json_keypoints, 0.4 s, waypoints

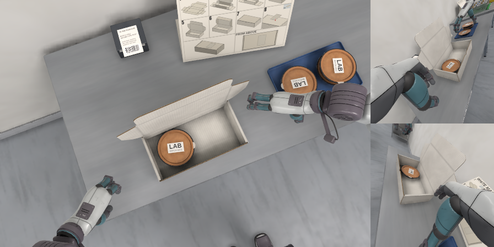R 712 -170 148, 4 1 -100, 65 76 4, 119, tips 22 -25 145, 30 141 146, 6 142 147. L 654 424 193, 0 -11 -99, -78 62 -7, 37, tips 21 -29 153, 30 -87 155, 6 -87 154. Base. Camera 635 189 1079, 17 -7 -98, -39 -92 0
{"right": {"points": [707.7, -171.6, 267.9, 666.9, -222.5, 145.6, 757.6, -117.3, 150.5], "thumb": [21.8, -25.4, 144.9], "index": [30.3, 140.9, 146.2], "middle": [6.0, 142.0, 147.1]}, "left": {"points": [653.3, 437.2, 312.6, 631.6, 441.8, 191.3, 676.0, 406.1, 195.4], "thumb": [21.0, -29.4, 153.1], "index": [30.0, -86.5, 154.5], "middle": [5.5, -87.4, 154.1]}, "base": [0.0, 0.0, 0.000]}

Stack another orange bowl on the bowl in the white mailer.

{"right": {"points": [773.4, -326.9, 243.6, 728.8, -375.9, 121.9, 824.3, -275.8, 125.3], "thumb": [21.7, -25.4, 145.0]}, "left": {"points": [653.9, 437.3, 312.3, 631.9, 442.0, 191.0, 676.5, 406.3, 195.1], "thumb": [21.2, -29.6, 153.1]}, "base": [-0.1, 0.1, 0.000]}
